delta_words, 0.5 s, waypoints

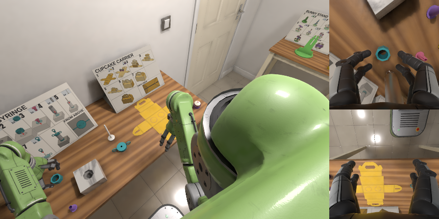R 53 670 358, 0 100 0, -74 0 -67, 126, tips 18 -74 147, 18 74 147, -18 74 147, -18 -74 147. L -524 757 199, 1 100 0, 5 0 -100, 60, tips 18 38 147, 18 -38 146, -18 -38 146, -18 38 146. Base. Camera 822, 0 79 62, 100 0 0

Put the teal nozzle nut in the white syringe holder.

R right 0 L left 4 down 13 tipaway 0 open 1t500500500i500500500m500500500r500500500 B500500500
